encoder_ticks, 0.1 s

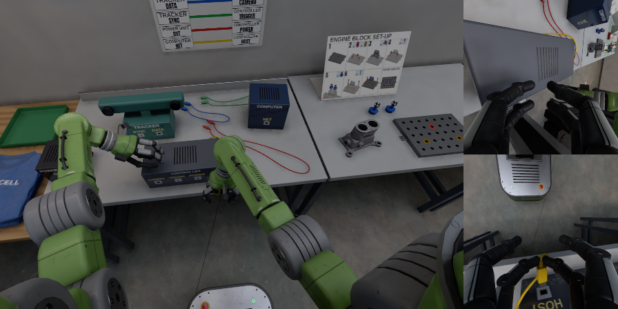R joints -21 -12 69 31 47 -110 -32, 459 0 902, -10 17 -98, 3 99 16, 59, tips 18 -38 146, 18 37 147, -18 8 143, -18 -8 142. L joints 21 15 66 1 83 -121 107, 572 206 1014, 3 -70 -72, -7 -72 69, 18, tips 18 17 146, 18 -17 147, -18 -18 147, -18 18 147. Torso joints 833. Base. Head -6 55. Camera 107 -6 1669, 57 -6 -82, -11 -99 0
1807,1912,2834,2406,2577,796,1680,59,18,-38,146,18,37,147,-18,8,143,-18,-8,142,2284,2223,2805,2061,2994,677,3266,18,18,17,146,18,-17,147,-18,-18,147,-18,18,147,833,0,0,2048,1979,2673

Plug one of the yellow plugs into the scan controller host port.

1829,1939,2805,2397,2599,816,1638,59,18,-37,146,18,37,147,-18,-7,135,-18,7,135,2284,2222,2807,2061,2995,676,3266,19,18,17,146,18,-17,147,-18,-19,146,-18,18,147,832,0,0,2048,1979,2672
